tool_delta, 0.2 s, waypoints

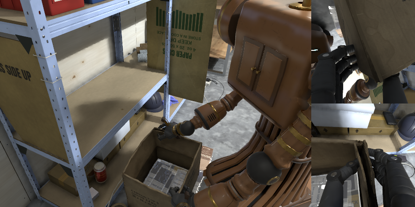R 30 905 1013, -56 63 54, 51 -25 82, 7, tips 0 -12 145, 23 14 147, 0 13 147, -23 11 146. L 114 930 653, 2 46 89, -91 -36 21, 11, tips 0 11 144, 23 -23 146, 0 -18 146, -23 -13 146. Camera 1204, 0 57 82, 100 0 0

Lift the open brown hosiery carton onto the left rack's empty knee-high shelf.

R505502495500500500493t500520490i500487496m500487495r500489495 L495502497499500500489t500481490i500510497m500511496r500512495
